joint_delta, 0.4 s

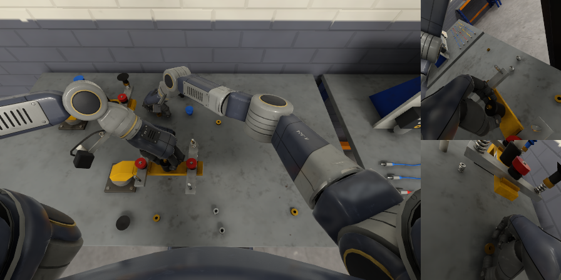R joints -21 69 -74 27 86 -46 -32, 562 212 0, 0 0 -100, 34 94 0, 21, tips 16 21 106, 17 71 107, 6 43 74, -10 40 66, -21 39 59. L joints 65 96 -101 123 120 -54 -55, 293 124 134, -2 1 -100, 18 98 1, 25, tips 15 -27 124, 24 -67 125, 6 -67 125, -11 -43 56, -22 -42 51. Torso joints 611. Base. Head 0 60. Camera 101 2 595, 50 0 -87, 0 -100 0

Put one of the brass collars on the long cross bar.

R497496503494500505494483t501512500i501488501m500500500r500500500l500500500 L500500500500500499500485t501490498i499505499m501506498r500500500l501501500 B500500500
